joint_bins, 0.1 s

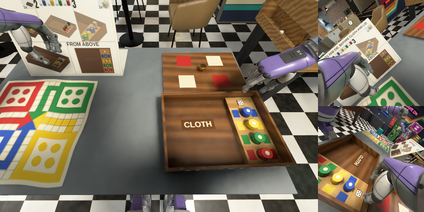R joints 103 80 -75 100 125 -76 -77, 423 -310 106, 0 4 -100, -3 100 4, 29, tips 15 16 124, 15 77 125, 6 44 74, -10 40 66. L joints 110 82 -67 117 77 -66 27, 498 328 182, 0 0 -100, -98 17 0, 39, tips 15 -20 124, 21 -74 125, 4 -74 125, -12 -75 122. Torso joints 346. Base. Head 0 60. Camera 176 0 428, 50 0 -87, 0 -100 0

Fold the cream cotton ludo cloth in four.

128 128 128 128 128 128 128 77 128 128 128 128 128 128 128 128 128 128 128 128 128 128 128 128 128 128 128 106 128 128 128 128 128 128 128 128 128 128 128 128 128 126 130 128 128 128
